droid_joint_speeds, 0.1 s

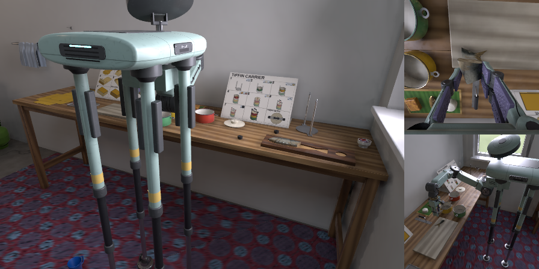R joints 0 112 -84 95 -68 93 -84, 550 396 152, 1 1 -100, -2 100 1, 38. Torso joints 604. Base. Camera -757 -588 548, 84 37 -40, 41 -91 2

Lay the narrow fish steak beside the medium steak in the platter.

[0.64, -0.20, 0.37, 0.62, -0.04, 0.19, 0.48, 0.72, 0.003, 0.000, 0.000, 0.00]
